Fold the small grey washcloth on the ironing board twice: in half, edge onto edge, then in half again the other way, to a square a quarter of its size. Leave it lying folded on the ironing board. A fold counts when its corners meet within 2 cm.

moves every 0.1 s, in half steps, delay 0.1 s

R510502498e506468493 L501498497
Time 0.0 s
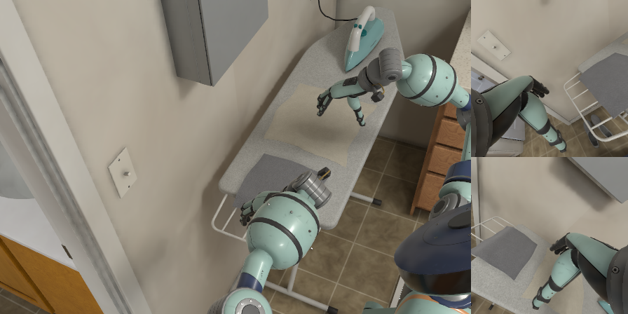C548 R547753507501600500411500545096t515488623i521606624m504606625r487607622e640749498 L496761431499600500589501454096t515512623i521394624m504394625r487393622e483710344

R498508501500506500500t500503501i500497501m500496500r500496500e514444487 L498498486
R479520507500514500500t500507501i500493501m500493500r500493500e515398476 L493498464
R456526513500522500500t500510501i500490501m500490500r500490500e504352465 L487498447
R436536518501530502500t500511500i500490500m500489500r500490500e466346469 L485498441
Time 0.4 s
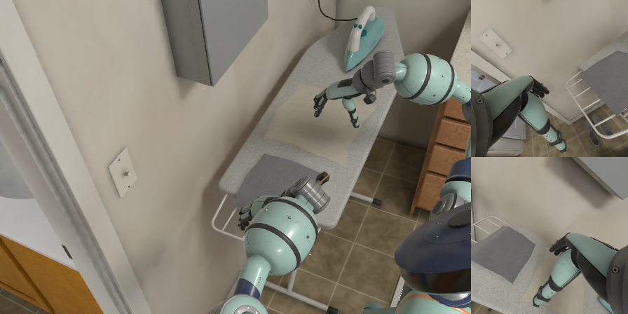C548 R543755508501600500414501551093t515493624i521600626m504601625r488601622e642742496 L494762426499600500589501454096t515512623i521394624m504394625r487393622e482710341

R422544522501536502500t500511500i500490500m500489500r500489500 L484498439
R414550523499536503500t500511500i500490500m500489500r500489500 L484500439
R410552525499538503500t500511500i500489500m500489500r500489500 L482498440
R410552525499540503500t500511500i500489500m500489500r500489500 L483498437
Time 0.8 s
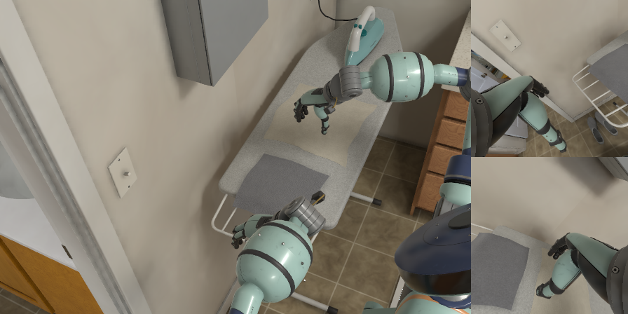C548 R526765513501600499430502572066t515506624i521587626m504587625r488588622e632716491 L490761414499600501589501454096t515512623i521394624m504394625r487393622e479711328

R414548523501540502500i500497500m500498500r500495500 L485498441
R416546522501538502500t500499500m500499500r500499500e347480496 L490498454
R424544521499538503500t500499500i500498500m500498500r500499500e360512506 L494498472
R440542518499538503500t500503500m500498500r500498500e379528508 L500500489
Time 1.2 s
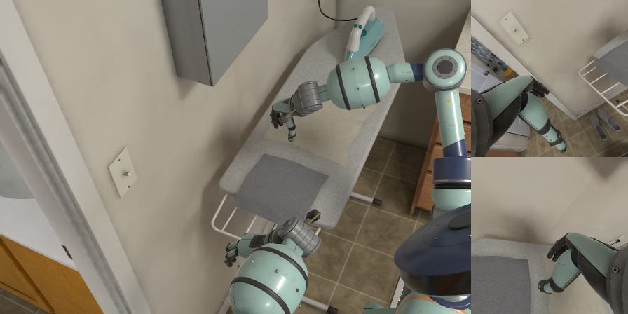C548 R508775518502600498453503588054t515513624i521582626m504582625r488581622e606704489 L487761402499600501589501454096t515512623i521394624m504394625r487393622e477713315

R454538514501532502500t501517498i500490499m500495499e398536508
R463538510501520502500t500502500i500499500m500498500e413538506
R468544508501510502500t500498500i500501500e425534503
R475550507
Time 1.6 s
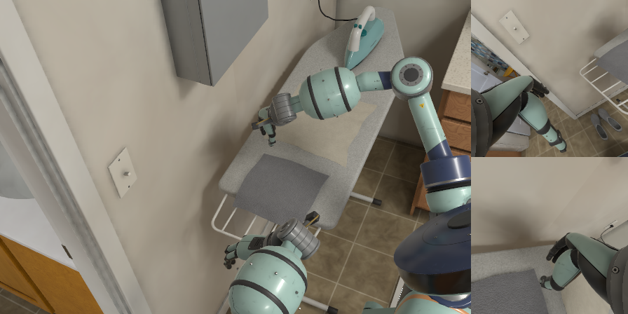C548 R497784522501600497472503596041t515521624i521576625m504578625r488579622e589710491 L486762402499600500589501454096t515512623i521394624m504394625r487393622e477713314

R483556506 L504498498
R493562503
R500558500
R504550498
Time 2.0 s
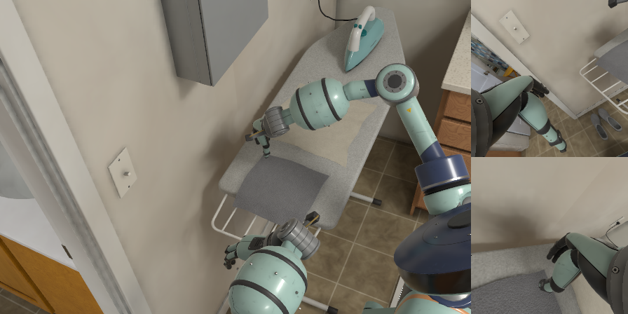C548 R493797523500600497472503596047t515516624i521578625m504578625r488579622e581715492 L486762402499600500589501454096t515512623i521394624m504394625r487393622e477713314

R504534498
R504516498
hold
hold
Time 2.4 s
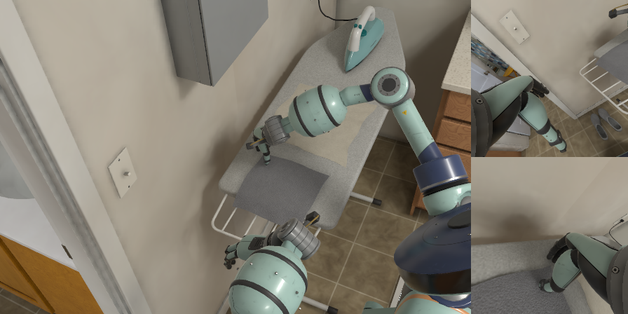C548 R493803523500600498472502596047t515516624i521578625m504578625r488579622e579718493 L486761402499600500589501454096t515512623i521394624m504394625r487393622e477713314

hold
hold
hold
R505496498 L505498498
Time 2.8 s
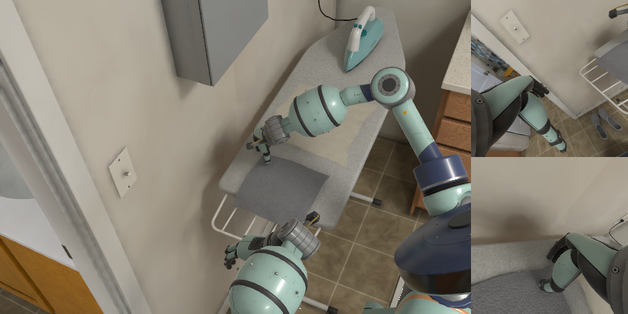C548 R494803523500600498472502596047t515516624i521578625m504578625r488579622e579718493 L486761402499600500589501454096t515512623i521394624m504394625r487393622e477713314

R507494497 L505496498
hold
R504498498
hold
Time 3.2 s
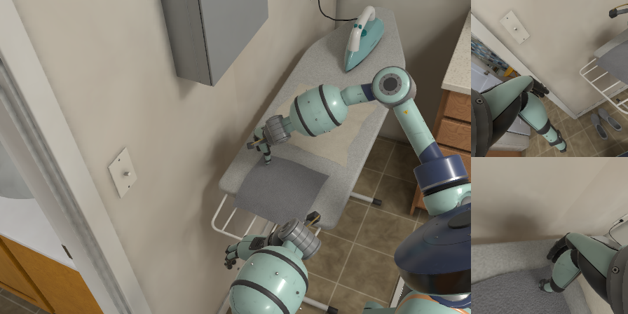C548 R494803522500600498472502596047t515516624i521578625m504578625r488579622e579717493 L487761402499600500589501454096t515512623i521394624m504394625r487393622e477713314

hold
R505500498
R508504499
R511506500
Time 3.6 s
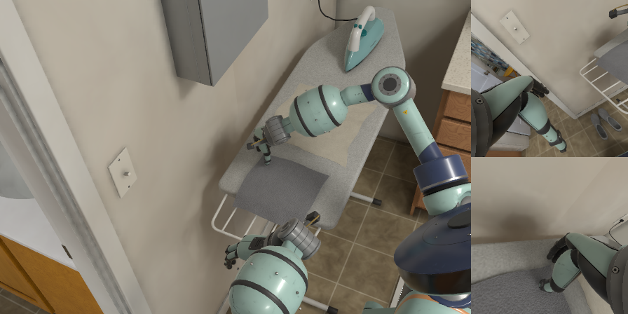C548 R494803522500600498472502596047t515516624i521578625m504578625r488579622e579717493 L487761402499600500589501454096t515512623i521394624m504394625r487393622e477713314

R511506500
R508506499
R504506498
R504506498
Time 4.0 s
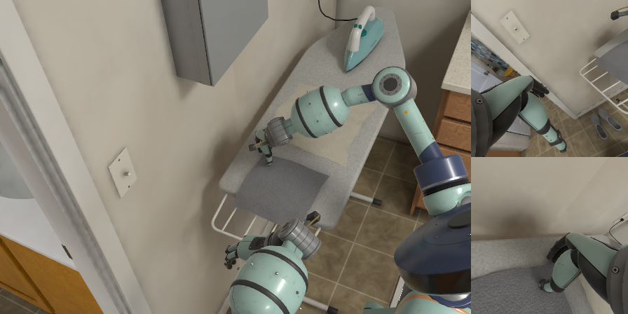C548 R495805522500600498472502596047t515516624i521578625m504578625r488579622e580718493 L487761402499600500589501454096t515512623i521394624m504394625r487393622e477713314

R504506498
R504508498
hold
hold
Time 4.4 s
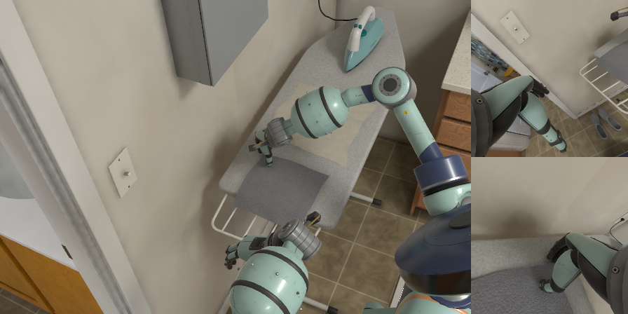C548 R495805522500600497472502596047t515516624i521578625m504578625r488579622e580718493 L487761402499600501589501454096t515512623i521394624m504394625r487393622e477713314

Rt500499501
hold
hold
R506508499t501502500i500497500m500497500r500497500
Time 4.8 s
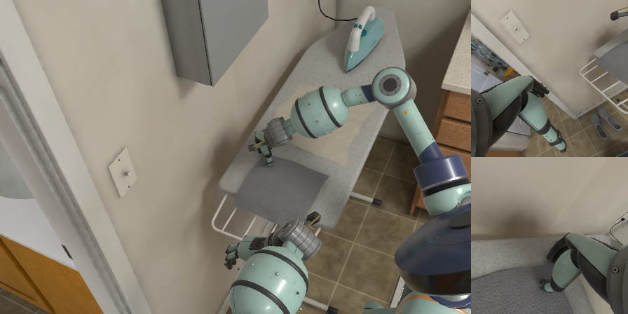C548 R495805522500600497472503596046t514517624i521578625m504578625r488579622e579718493 L487761402499600501589501454096t515512623i521394624m504394625r487393622e477713314

R505508498t501505500i500495500m500495500r500495500
R507506497i500495500m500495500r500495500
Ri500495500m500495500r500495500
R505506498t500504500i500495500m500495500r500495500
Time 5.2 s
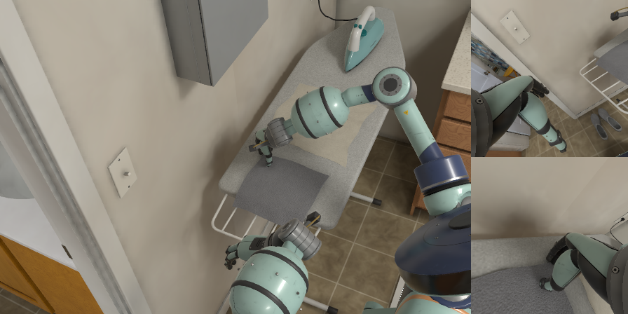C548 R495805522500600497472503596039t515519625i521573625m504573625r488574622e580718493 L487761402499600501589501454096t515512623i521394624m504394625r487393622e477713314

Rt500505500i500495500m500495500r500495500
R505506496t500505500i500495500m500495500r500495500
Rt500505500i500495500m500495500r500495500
R505506498t500506500i500495500m500495500r500495500
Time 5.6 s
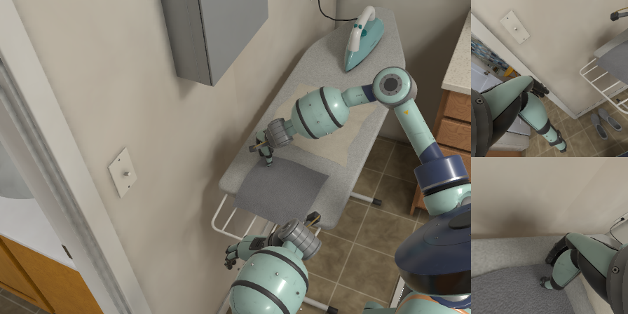C548 R495805521500600497472503596032t515521625i521568625m504568625r488569622e580718493 L487761402499600501589501454096t515512623i521394624m504394625r487393622e477713314

R505506498t500506500i500495500m500495500r500495500
R507506497t501507500i500495500m500495500r500495500
Rt501507500i500495500m500495500r500495500
R505508498t500508500i500495500m500495500r500495500
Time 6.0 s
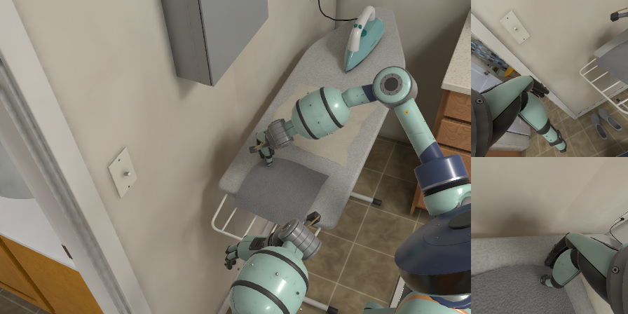C548 R496805520500600497472503596021t515525625i521561626m504561626r488562622e580718493 L487761402499600501589501454096t515512623i521394624m504394625r487393622e477713314

R505508498t500503499i500494500m500494500r500495500
R505506498i500494500m500494500r500495500
Ri500494500m500494500r500494500
R505506498i500494500m500494500r500494500
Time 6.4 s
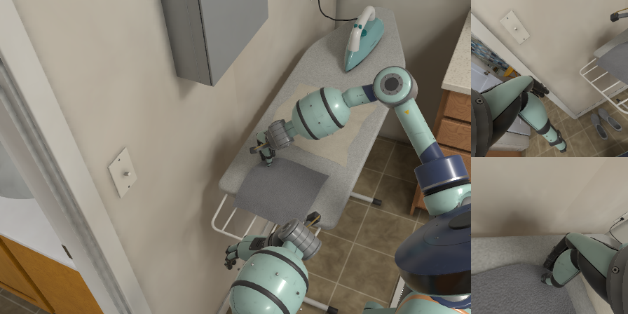C548 R496805520500600497472503596012t515527625i521554626m504554626r488556622e580717493 L487761402499600501589501454096t515512623i521394624m504394625r487393622e477713314

Ri500494499m500494500r500494500
R507506497t501506500m500498499r500494500
Rt502519495i499490496m500495497
Rt503530489i498485493m501493495
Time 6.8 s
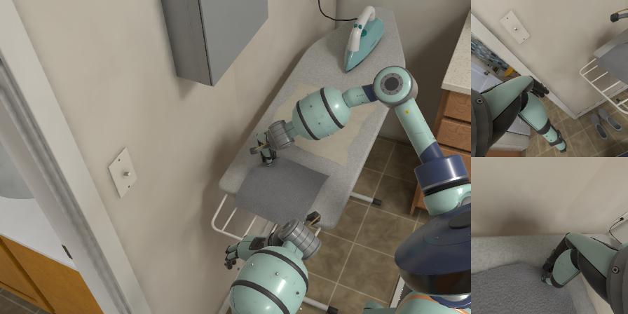C548 R496805519500600497472502596004t515530624i521548625m504549625r487548622e580717493 L487761402499600501589501454096t515512623i521394624m504394625r487393622e477713314

R504506500t504533486i498483491m501491495
hold
Rm500493497
hold
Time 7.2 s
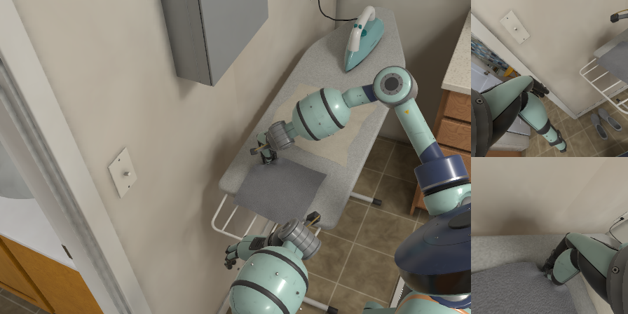C548 R496805519500600497472502596000t514539622i521545624m505546623r488547622e580717493 L487761402499600501589501454096t515512623i521394624m504394625r487393622e477713314

Rt505525488i498484491
Ri498483491m501493496
R506494499500496500500
R515480500500488500500
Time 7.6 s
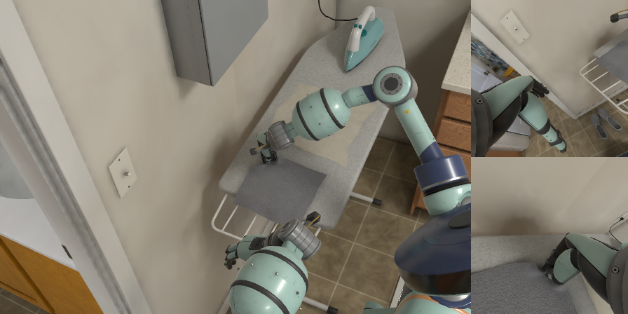C548 R496805519500600498472502596000t513541622i521546624m504545624r488547622e580717493 L487761402499600500589501454096t515512623i521394624m504394625r487393622e477713314

R527464501502478499500t505524489
R536446502502468499500
R539442498500462500500
R531454497500466500500m500492496
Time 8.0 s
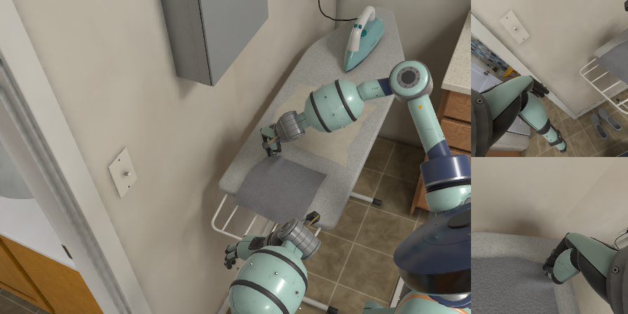C548 R501797520500600498455502589000t514542622i521547625m506545624r488547622e590715495 L487761402499600500589501454096t515512623i521394624m504394625r487393622e477713314

R519478498500480500500
Ri498485492m500496496r500504500
Rt505523489
Rt505520491i498487493m502498497
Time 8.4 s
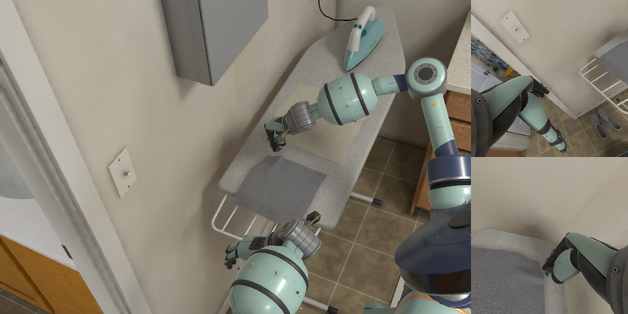C548 R504793519500600498443502582000t513543621i521547625m503545624r488548622e599716496 L487761402499600500589501454096t515512623i521394624m504394625r487393622e477713314

Rt503511495i499491496m501499499
R504498498t502505497i499494497m500500499r500501500 L504498498
R499500498500506500500t500496500i499502500m499507501r499507501
R496504500500514500500t500482502i499518502m499521502r499517501
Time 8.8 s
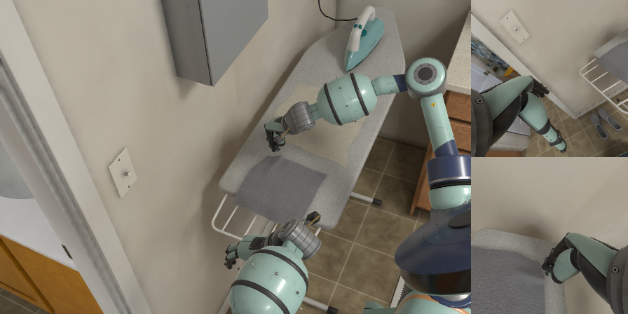C548 R504793519500600498444502583000t514543621i523549625m504548624r488551622e599716496 L487761402499600500589501454096t515512623i521394624m504394625r487393622e477713314

R492506501500522500500t500472502i501526502m499529502r500525500
R488508503500526500500t500475502i501525501m500522501r501521499
R488506503500530500500t500485501i499516500m500513500r501511499
R490508502500530500500i498507499r500505499
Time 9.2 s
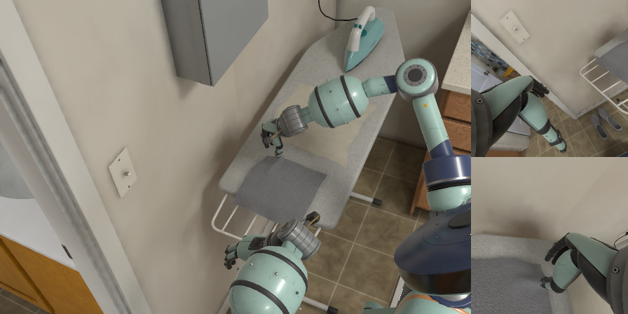C548 R501795520500600498458502591042t514517624i523574627m503575626r487576622e593714495 L487761402499600500589501454096t515512623i521394624m504394625r487393622e477713313

R492506501500528500500t500499500
R494508501500522500500m501500499r500501500
R496508500500514500500
R498512501500508500500t501501501i500499500
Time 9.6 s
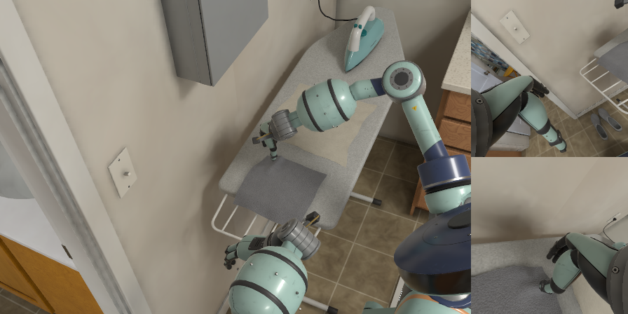C548 R499797521500600497476503597049t514515624i521579626m504578625r487579622e585713492 L486761402499600500589501454096t515512623i521394624m504394625r487393622e477713313

R500516500
R502520499
R502520499
R502516499
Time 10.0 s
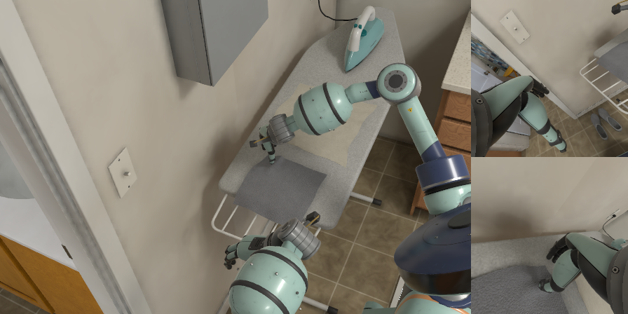C548 R498800521500600497478503598047t515516625i521578626m504578625r488578622e582715492 L487761402499600500589501454096t515512623i521394624m504394625r487393622e477713313

R504510498
hold
hold
hold
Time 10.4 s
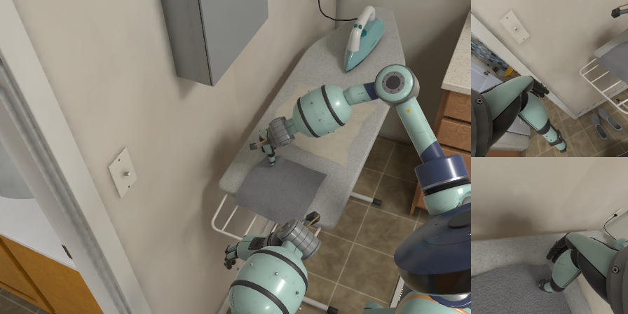C548 R498803521500600497478503598047t515516625i521578626m504578625r488578622e581716492 L487761402499600500589501454096t515512623i521394624m504394625r487393622e477713313

R504500500
R504502500
R504506498
R504506498
